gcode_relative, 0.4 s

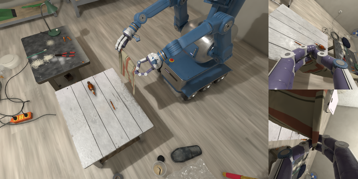R 745 -110 617, 82 22 -53, 43 37 82, 0, tips 0 -5 143, 12 8 145, -12 7 145. L 746 117 617, 82 -22 -53, 13 -83 54, 0, tips 0 5 144, 12 -3 145, -12 -7 146. Camera 1062 589 1266, -30 -48 -83, -85 52 1

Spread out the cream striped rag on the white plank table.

T1 G91 G1 X-25.5 Y-0.9 Z-34.1 A1.3 B5.9 C-1.2 S0.2
T2 G91 G1 X-25.2 Y1.4 Z-34.9 A3.7 B4.4 C-1.8 S0.0
